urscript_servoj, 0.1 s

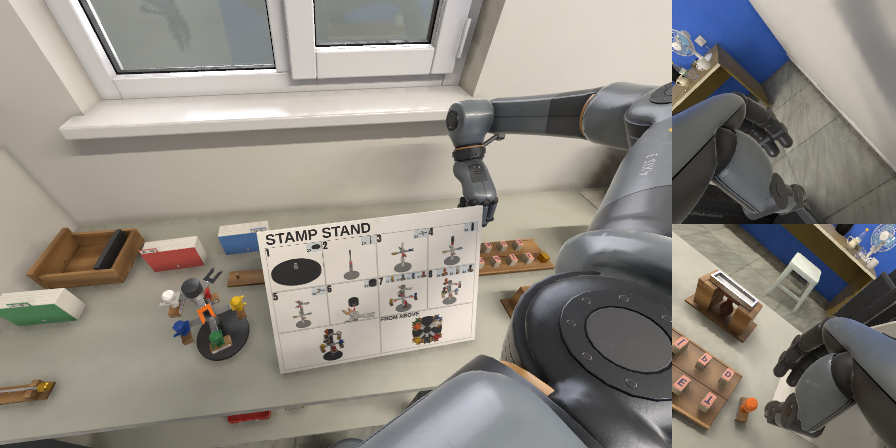R joints 83 95 -115 69 -62 102 2, 374 -549 158, -2 -4 -100, -93 36 0, 27, tips 17 25 123, 25 68 125, 6 68 124, -13 40 67. L joints 110 102 -117 100 -81 115 -14, 378 445 262, 0 0 -100, 91 -42 0, 42, tips 16 -18 123, 26 -76 124, 6 -76 124, -13 -40 67. Torso joints 613. Base. Camera 120 -40 620, 61 -35 -72, -49 -87 0
servoj([1.4489, 1.6666, -1.9999, 1.2117, -1.0812, 1.7804, 0.0350]) # right
rq_move(185) # right
set_thumb([0.017, 0.025, 0.123]) # right
set_index([0.025, 0.068, 0.125]) # right
set_middle([0.006, 0.068, 0.124]) # right
set_ring([-0.013, 0.040, 0.067]) # right
servoj([1.9239, 1.7748, -2.0451, 1.7370, -1.4154, 2.0037, -0.2455]) # left
rq_move(144) # left
set_thumb([0.016, -0.018, 0.123]) # left
set_index([0.026, -0.076, 0.124]) # left
set_middle([0.006, -0.076, 0.124]) # left
set_ring([-0.013, -0.040, 0.067]) # left
set_torso([0.613])
set_base([0.000, 0.000, 0.0000])

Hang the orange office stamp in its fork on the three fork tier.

servoj([1.4411, 1.6464, -2.0882, 1.2348, -1.0499, 1.6786, 0.0327]) # right
rq_move(184) # right
set_thumb([0.017, 0.026, 0.123]) # right
set_index([0.025, 0.068, 0.124]) # right
servoj([1.9271, 1.7764, -2.0431, 1.7367, -1.4156, 2.0089, -0.2466]) # left
set_index([0.026, -0.077, 0.124]) # left
set_torso([0.611])
set_base([0.000, 0.000, 0.0001])
